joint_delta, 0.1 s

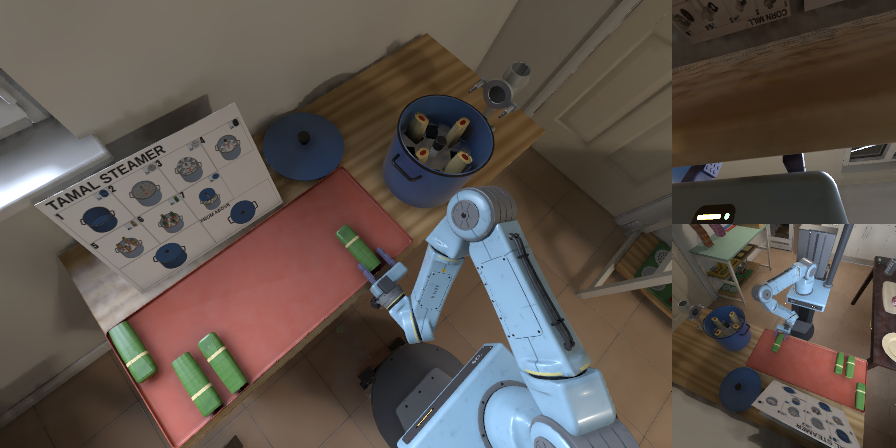R joints 26 81 23 136 37 -143 23, 520 -2 841, 100 0 -9, 0 100 0, 57. Torso joints 579. Base. Camera 457 237 1655, 23 -30 -93, -65 -76 8

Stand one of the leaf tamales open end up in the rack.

R499499499499499503500460 B500500500
